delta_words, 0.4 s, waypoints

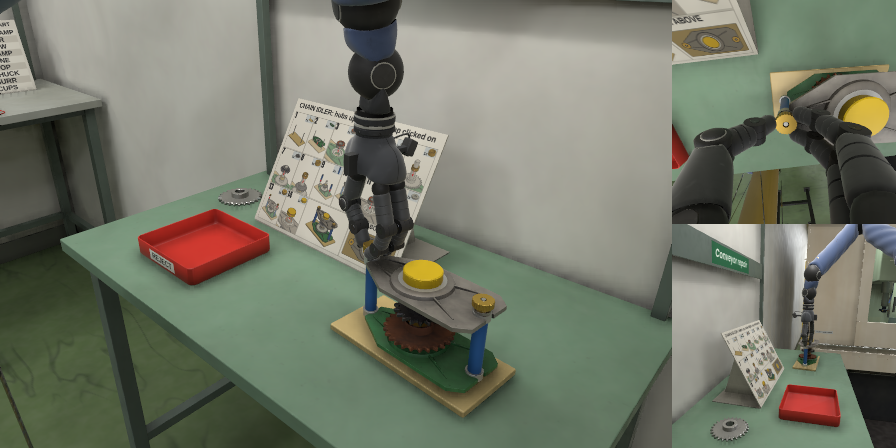R 54 406 774, 0 100 -1, 57 0 -82, 18, tips 0 -21 175, 15 20 177, -15 18 177. Base. Camera 562, 0 44 90, 100 0 0

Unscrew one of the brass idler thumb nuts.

R left 1 near 3 ccw 43 close 15t500518493i500485494m500486495
